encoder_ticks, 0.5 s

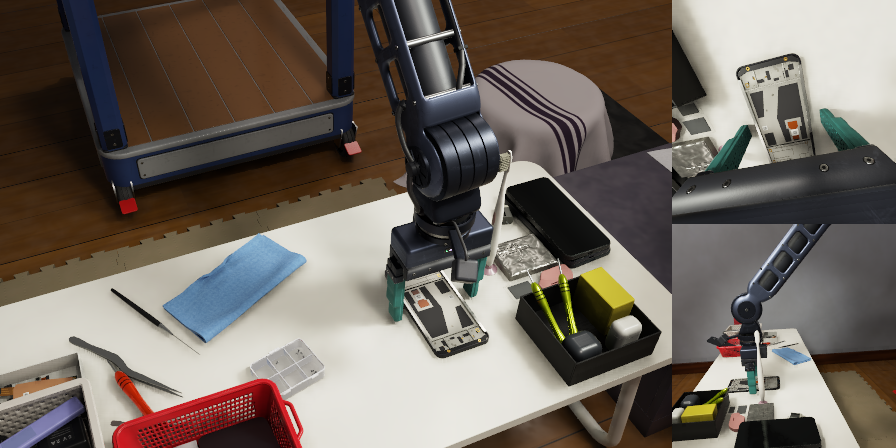R joints -12 101 -8 37 12 42 5, 1016 56 15, 0 0 -100, -1 -100 0, 96. Camera 1554 -300 716, -68 28 -67, 39 92 -1
1914,3200,1953,2473,2187,2526,2102,96

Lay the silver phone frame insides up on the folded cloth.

1914,3206,1953,2463,2186,2529,2104,60
